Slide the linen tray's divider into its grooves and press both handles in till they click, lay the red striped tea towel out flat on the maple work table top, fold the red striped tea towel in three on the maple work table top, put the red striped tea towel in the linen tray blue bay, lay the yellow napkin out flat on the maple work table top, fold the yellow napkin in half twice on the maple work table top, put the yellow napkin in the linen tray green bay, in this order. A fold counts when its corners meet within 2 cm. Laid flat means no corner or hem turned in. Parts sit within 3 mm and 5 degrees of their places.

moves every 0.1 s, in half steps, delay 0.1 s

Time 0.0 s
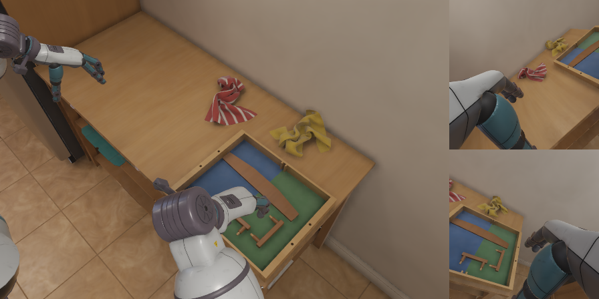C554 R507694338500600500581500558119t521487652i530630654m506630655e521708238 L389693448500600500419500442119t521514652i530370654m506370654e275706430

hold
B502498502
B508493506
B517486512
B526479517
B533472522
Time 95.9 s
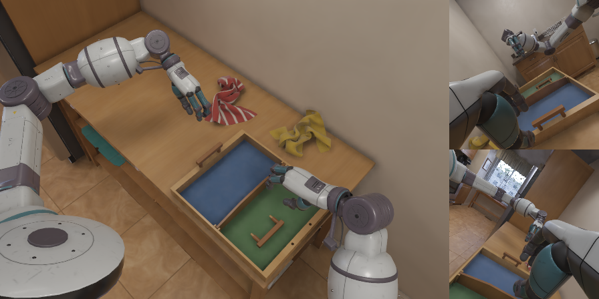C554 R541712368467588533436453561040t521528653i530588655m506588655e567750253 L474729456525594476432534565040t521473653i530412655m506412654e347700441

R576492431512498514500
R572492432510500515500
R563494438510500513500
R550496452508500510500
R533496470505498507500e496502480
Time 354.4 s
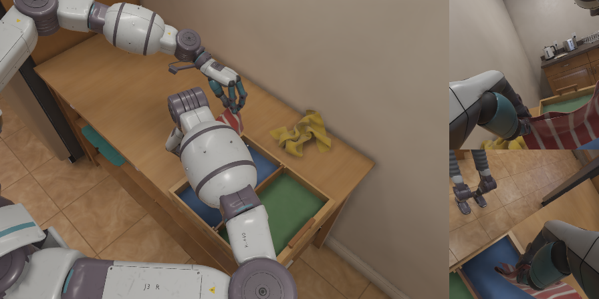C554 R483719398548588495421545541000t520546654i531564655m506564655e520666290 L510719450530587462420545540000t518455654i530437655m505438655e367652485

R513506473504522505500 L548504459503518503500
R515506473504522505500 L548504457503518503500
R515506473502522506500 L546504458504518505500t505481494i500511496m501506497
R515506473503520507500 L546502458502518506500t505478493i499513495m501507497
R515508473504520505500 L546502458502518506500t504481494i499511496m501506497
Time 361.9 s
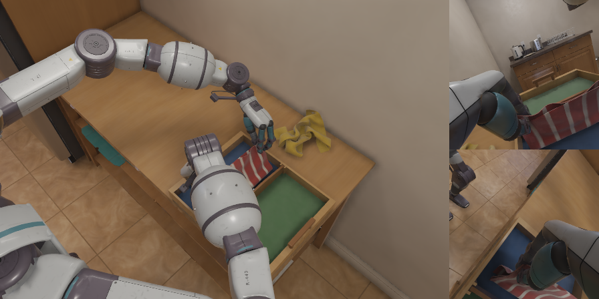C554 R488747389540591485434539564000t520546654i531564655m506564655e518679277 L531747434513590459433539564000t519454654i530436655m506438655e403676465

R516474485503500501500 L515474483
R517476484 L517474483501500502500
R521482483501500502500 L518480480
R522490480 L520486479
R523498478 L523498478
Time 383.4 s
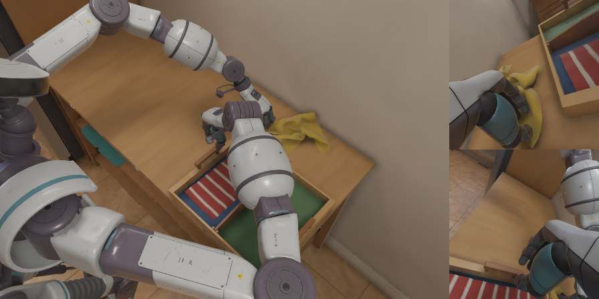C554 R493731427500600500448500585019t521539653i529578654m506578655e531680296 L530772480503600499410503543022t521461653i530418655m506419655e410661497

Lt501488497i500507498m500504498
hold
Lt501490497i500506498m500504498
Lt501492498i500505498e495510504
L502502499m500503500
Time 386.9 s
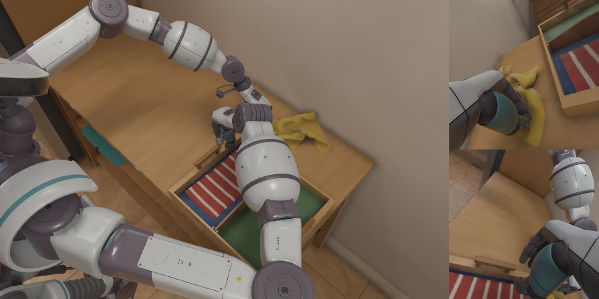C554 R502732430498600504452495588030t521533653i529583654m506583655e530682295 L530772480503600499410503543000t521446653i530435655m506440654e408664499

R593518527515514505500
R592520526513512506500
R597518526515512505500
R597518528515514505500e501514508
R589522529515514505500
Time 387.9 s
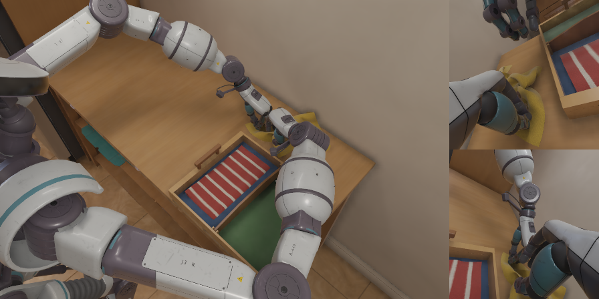C554 R543744445491595529473469591030t521533653i529583654m506583655e530692298 L530772480503600499410503543000t521445653i530435655m506440654e408664499

R531556529514512503500
R527558524512510502500
R517558515509506501500
R508554510
R501550504
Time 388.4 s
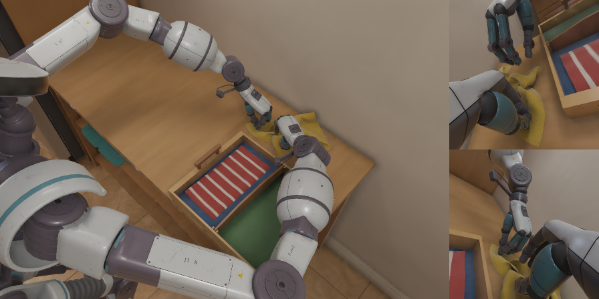C554 R550757452491591540482459589030t521533653i529583654m506584655e529702302 L530772480503600499410503543000t521445653i530435655m506440654e408664499

R501544502e497516503
R500534500
R500524500
R501512502
hold
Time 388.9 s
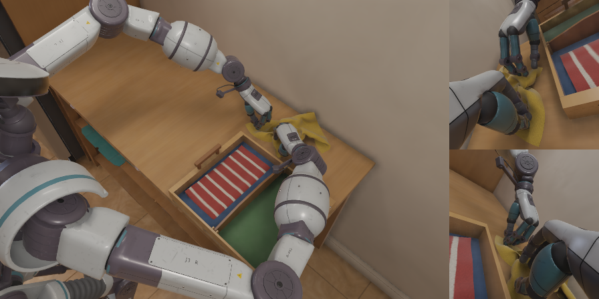C554 R550767452492591541482458589030t521533653i529583654m506584655e528707303 L530772480503600499410503543000t521445653i530435655m506440654e408664499

hold
R500500500
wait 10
R501504502
R503506501
R503508501
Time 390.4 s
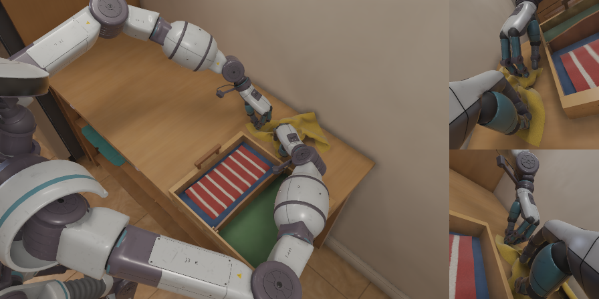C554 R550768452492591541482458589030t521533653i529583654m506584655e528707303 L530772480503600499410503543000t521445653i530435655m506440654e408664499

R502510499
R500514500 L499508503
R501514502 L495508504
L489508511500498500500
L483508516
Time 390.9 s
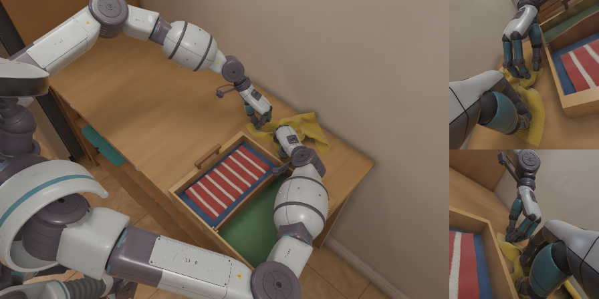C554 R550770452492591541482458589029t521534653i529583654m506584655e527708303 L530772480503600499410503543000t521445653i530434655m506440654e408664499

L478508522501498502500
Rt500498501 L477508522501498502500
L477510522
R500506500 L476510520500496500500
Rt500497500 L477512522
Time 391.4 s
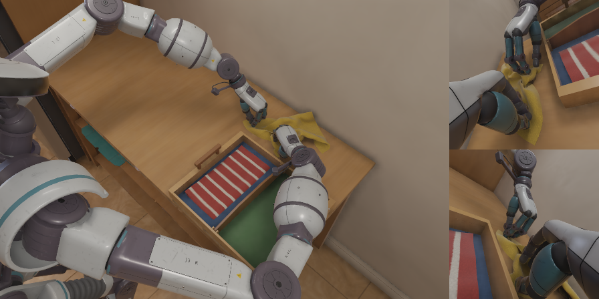C554 R550770452492591541482458589029t521534653i529583654m506584655e527708304 L526772484503600499409503542000t521445653i530434655m506440654e404663502

L477512522501498502500
L477512522501498502500
Rt500496501 L476512520
L476510520501496502500
L476510520
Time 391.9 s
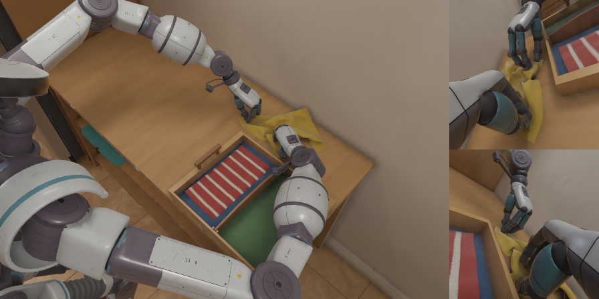C554 R550770452492591541482458589029t521534653i529583654m506584655e527708304 L520772489504600499408504539000t521445653i530434655m506440654e399662505

Rt501496501 L477510522
L478510522501498502500
L481510518
Rt501495501 L486510512
L492510507
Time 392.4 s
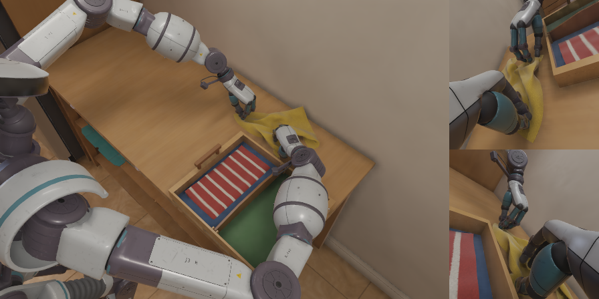C554 R550770452492591541482458589029t521534653i529583654m506584655e527708304 L515772493503600499407503537000t521445653i530434655m506440654e394661507

hold
hold
L500508504500500500500t503477490i498518493
Rt501495501 L501508504499500496500t502486494i499511495m501501498
L504506505497500493500t501504499i500498499m500491501
R499506503t501494501 L504506505496500489500t501514500i501489500m500487500
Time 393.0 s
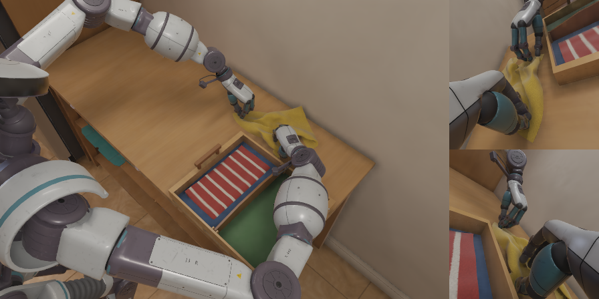C554 R550770452492591541482458589029t521533653i529583654m506584655e527708304 L515772494504600498407504537000t520445653i529434655m506439654e393661508

R496508506 L501504508495500487500t501517500i500491499
R489508511 L493502516495500487500t500517501i500490500m500489500
R478510520 L480502525496500489500t500515501i500496500
R467510530498500501500 L469502536496500491500t499512501
R462510539t501496501e507492527 L462504539497500493500t499510501
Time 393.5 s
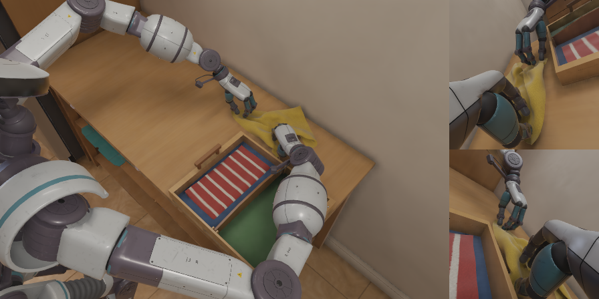C554 R549769454492591541482458589031t521532653i529583654m506584655e528708305 L514772496514599494408515537017t522460652i530422655m506423654e385669512

R459512542497500499500 L458504541497500493500
R459512542497500499500t502497501 L457504539497500493500t499506502
R458512541496500500500 L456506541497500493500
R460512540t502497500 L458506541497500493500t499504502
R461512542498500501500t502497500 L459508542498500494500t498504501
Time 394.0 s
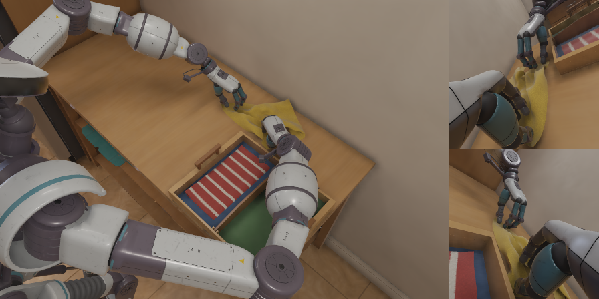C554 R538770464493592538482462591031t521532654i529583654m506584655e530705314 L503771507520598492409522536021t522464653i530422655m506422654e367676518

R461512542498500501500e506490536 L458508541498500494500t498504501
R461508542498500501500 L458506541495500493500
R458508541498500501500 L456506541495500493500
R457508539497500499500 L456504541497500493500
R457508539497500499500t501497501 L457504539497500493500t498506502
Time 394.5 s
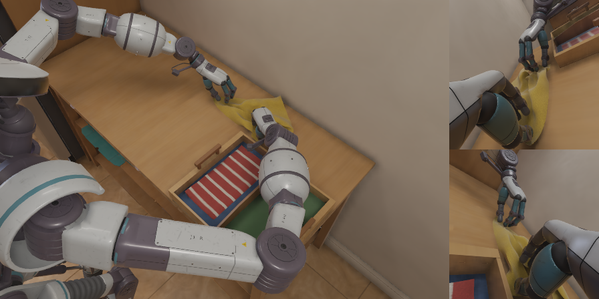C554 R530770473493593536482463591030t522532653i529583654m506584655e531702321 L495771515525596490410527535019t522462653i530422655m506422654e357681520

R461508537e506482541 L459504538497500493500
R463508536498500501500t501498501 L459506538498500494500
R467510535498500501500 L461506537498500494500
R473510530498500501500 L469506530
R480508521 L478508522499500496500
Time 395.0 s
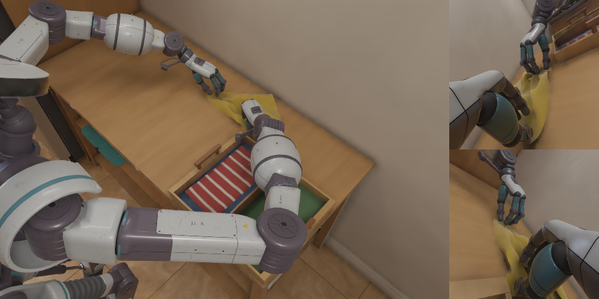C554 R521770482493594534482465592031t522532653i529583654m506584655e533697331 L485770523530595488412533535019t521462654i530422655m506422654e345687521

R489508511 L489508511
R495508504500500500500 Lt499506500
Lt499508501
Rt501498501
Lt499508501
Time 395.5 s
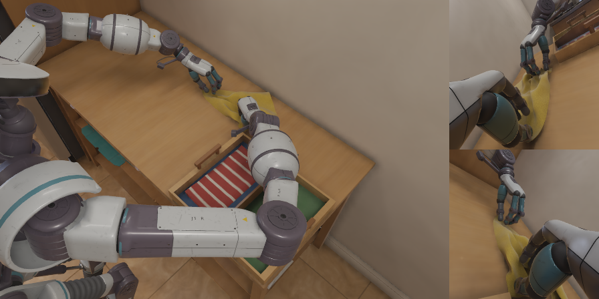C554 R518770485493594533482466592030t522532654i529583654m506584655e533696335 L482771526532594487413534535019t521461653i530422655m506422654e342689521

L500506504501500502500
L500508504502500506500
L501508504504500511500t499508501
R499510503t500498500 L501510502507500519500
L501510502510500524500
R499510503 L500510504510500526500t499509502
